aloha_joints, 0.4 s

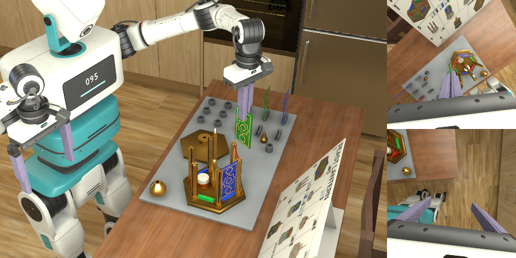R joints 118 71 -74 127 126 -116 67, 274 -291 1167, 0 0 -100, 0 -100 0, 128. L joints 114 26 -95 66 -72 105 23, 542 189 1161, -1 0 -100, -29 -96 0, 2. Torso joints 398. Base. Camera 1096 -835 1997, -46 65 -61, 82 57 -1
[1.998, 0.462, -1.659, 1.145, -1.258, 1.827, 0.409, 0.02, 2.054, 1.231, -1.287, 2.223, 2.198, -2.024, 1.165, 1.00, 0.398, 0.000, 0.000, 0.000]

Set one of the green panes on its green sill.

[1.989, 0.289, -1.671, 1.003, -1.242, 1.805, 0.716, 0.02, 2.053, 1.232, -1.287, 2.223, 2.199, -2.024, 1.164, 1.00, 0.398, 0.000, 0.000, 0.000]
